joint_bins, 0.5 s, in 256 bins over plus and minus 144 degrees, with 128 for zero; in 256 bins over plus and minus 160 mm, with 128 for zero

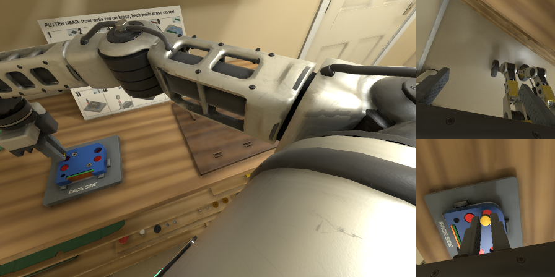R joints 89 -10 -101 40 -82 83 -19, 538 56 64, -1 0 -100, 93 -36 -1, 16. L joints 106 83 -81 124 -74 109 -140, 310 342 224, 0 0 -100, -7 -100 0, 110. Torso joints 411. Base. Head -44 51. Camera 95 -52 428, 46 -43 -78, -69 -72 0

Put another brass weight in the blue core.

127 127 128 127 128 128 127 1 128 128 128 128 128 128 128 255 128 128 128 128 128 128
